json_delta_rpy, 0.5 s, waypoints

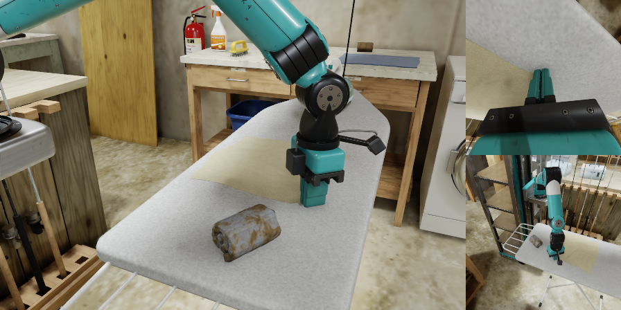R 504 -543 892, 0 0 -100, -76 -65 0, 1. Camera -63 -659 1231, 82 39 -41, 42 -91 -2

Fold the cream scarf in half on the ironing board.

{"arm": {"position": {"x": 2.0, "y": 7.3, "z": 16.3}, "rotation": {"roll": 0.1, "pitch": 0.1, "yaw": 5.8}, "grip": 0.00}}
